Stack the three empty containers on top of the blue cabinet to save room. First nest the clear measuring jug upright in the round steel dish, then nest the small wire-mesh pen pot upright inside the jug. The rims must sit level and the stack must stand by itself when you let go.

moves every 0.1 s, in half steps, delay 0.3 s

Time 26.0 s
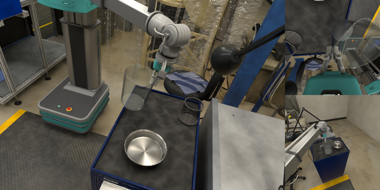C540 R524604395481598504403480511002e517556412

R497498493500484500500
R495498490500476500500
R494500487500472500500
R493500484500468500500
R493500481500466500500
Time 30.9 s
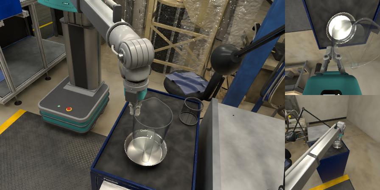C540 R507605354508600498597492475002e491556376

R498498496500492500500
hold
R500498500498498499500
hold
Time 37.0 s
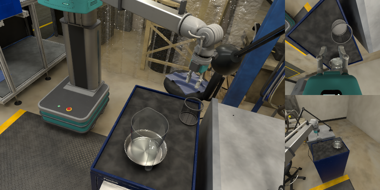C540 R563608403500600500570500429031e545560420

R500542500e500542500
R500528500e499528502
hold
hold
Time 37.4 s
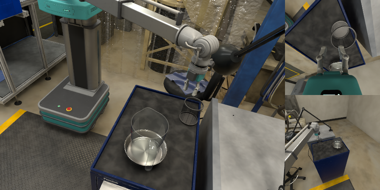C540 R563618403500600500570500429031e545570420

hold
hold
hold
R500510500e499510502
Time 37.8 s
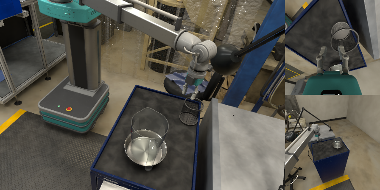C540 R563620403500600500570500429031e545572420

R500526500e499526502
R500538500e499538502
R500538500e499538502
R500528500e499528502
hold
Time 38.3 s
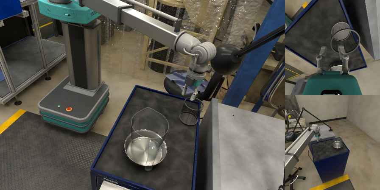C540 R563624403500600500570500429031e545576420

hold
hold
hold
R500500507500502500491
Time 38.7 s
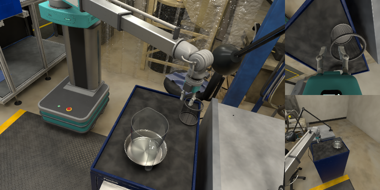C540 R563629403500600500570500429031e545580420

R500500512500502500469
hold
R501500503
hold
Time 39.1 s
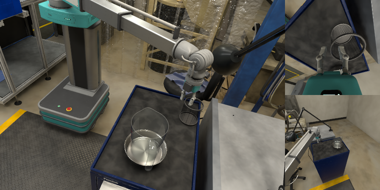C540 R563629404500600500569500428029e545580421

hold
hold
hold
hold
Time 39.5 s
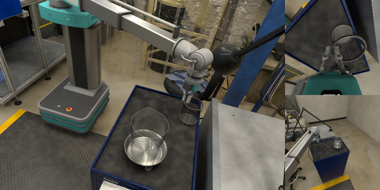C540 R563629405500600500569500428005e545580422

R500496500
R500488500e498488499
R500476500e498478499
R500464500e498466499
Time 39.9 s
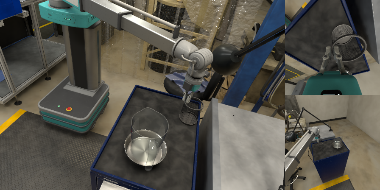C540 R563629405500600500569500428004e545580422

R500454500e498458499
R500444500e498456499
R500442500e498456499
R500442500e497456501
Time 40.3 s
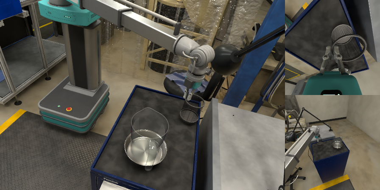C540 R563623405500600500569500428004e545573422

R500440500e497456501
R499442502e497458501
R499440502e497456501
R500442500e498458499
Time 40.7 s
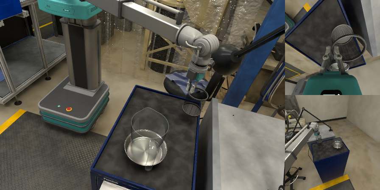C540 R564613405500600500569500428004e545563422

R500440500e500456500
R500442500e498456499
R500442500e498458499
R500442500e498458499
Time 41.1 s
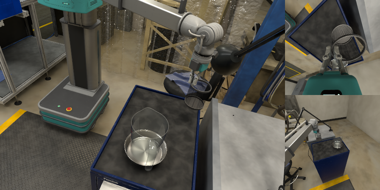C540 R563603405500600500569500428004e545553422

R500442500e497456501
R499444502e497456501
R499452502e497456501
R500464500e500466500
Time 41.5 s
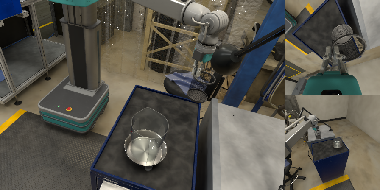C540 R563593405500600500569500428004e545543422

R500482500e500484500
hold
hold
hold
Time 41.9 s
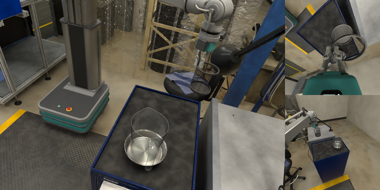C540 R563584405500600500569500428004e545536422

R498498499
R487498487501506498500
R473498472501512498500
R457500455500518500500
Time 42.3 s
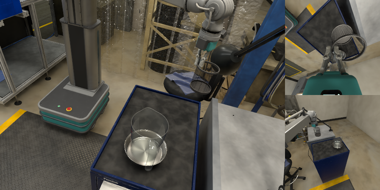C540 R563585405500600500569500428004e545536422

R446500446500524500500
R441500440498526499500
R438498436498528499500
R438498436500528500500
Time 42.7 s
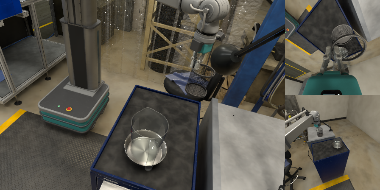C540 R555585396500600501559500419004e537536413

R438498436500528500500
R438498436500528500500
R439498439500528500500
R441500440499526502500
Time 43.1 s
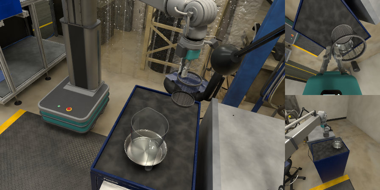C540 R541585381501600500540500409004e524536400

R444500442499524502500
R450500451500522500500
R460500459498518499500
R469500470498514499500
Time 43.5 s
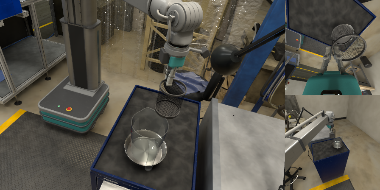C540 R528584368500600500521500402004e513536388

R479500478500510500500
R487498487500506500500
R491498492499504502500
R495498497
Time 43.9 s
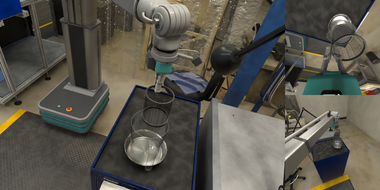C540 R521585361501600500510500401004e506536381

R498500499500500500500
R500500500
hold
hold
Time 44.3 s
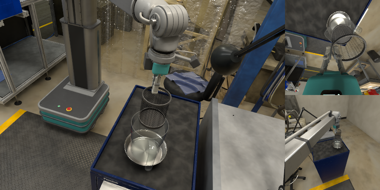C540 R520585359500600500508500400004e505536380

R500502500
R500510500e500512500
R500522500e500524500
R500536500e499534502
R500548500e499542502
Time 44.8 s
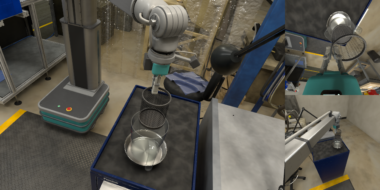C540 R520585359500600500508500400004e505537380

R499558502e499544502
R499556502e499544502
R500556500e500544500
R500554500e500542500
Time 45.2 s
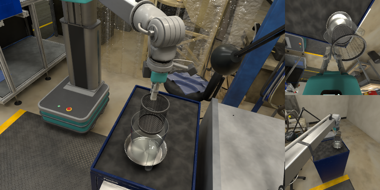C540 R520593359500600500508500400004e505546380

R500556500e500544500
R499554502e500544500
R500556500e500544500
R500554500e500544500
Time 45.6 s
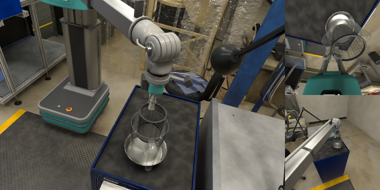C540 R520603359500600500508500400004e505556380

R500556500e500544500
R500556500e500544500
R500554500e500544500
R499548502e499544502
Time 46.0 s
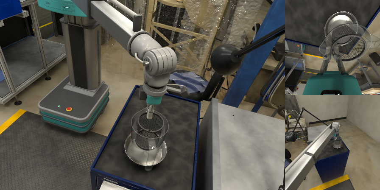C540 R520613359500600500508500400004e505566380

R499536502e499536502
Re500518500
hold
hold
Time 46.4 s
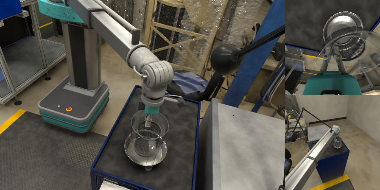C540 R520623359500600500508500400004e505575380

hold
R501500498500500500514
R502500497500500500505
hold
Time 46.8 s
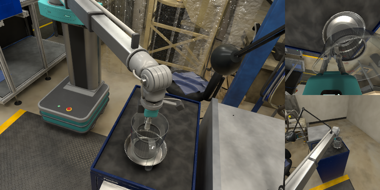C540 R520624359500600500508500400004e505575380

hold
hold
hold
hold
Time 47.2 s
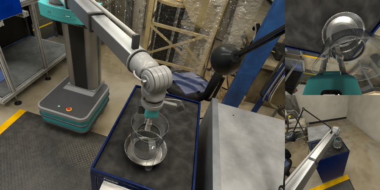C540 R520624359500600500508500400011e506575380

R500496500
R500484500e498486499
R500470500e497470501
R499456502e497462501
R499446502e499456502
R500442500e500456500
